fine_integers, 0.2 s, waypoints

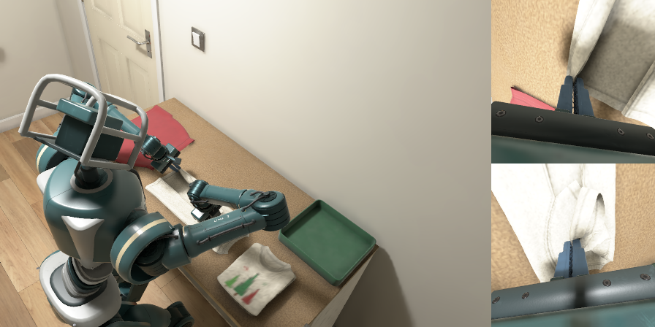R 372 -100 51, 34 0 -94, 94 3 34, 2. L 441 217 32, 51 0 -86, -86 -4 -51, 4. Base. Camera -199 -705 1097, 56 48 -67, 71 -70 9
37163,-9996,5057,19978,20648,3472,204,44112,21745,3179,-19555,18859,-5410,419,0,0,0

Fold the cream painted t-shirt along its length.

36308,-9990,3456,19964,20642,3480,0,43905,21814,2768,-19421,18740,-5560,576,1,-3,0
